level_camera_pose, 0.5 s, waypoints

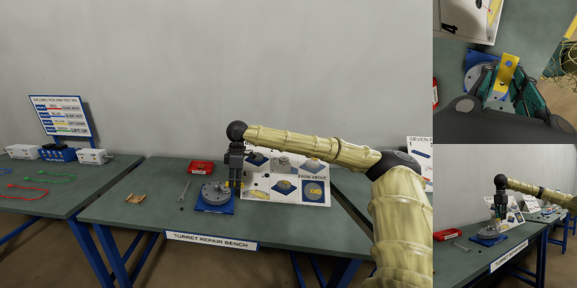R 81 393 529, 0 100 0, -13 0 -99, 30. Base. Camera 532, 0 37 93, 100 0 0
R520598382500600500487500401030 B500500500

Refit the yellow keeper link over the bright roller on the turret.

R505602393500600501487501401000
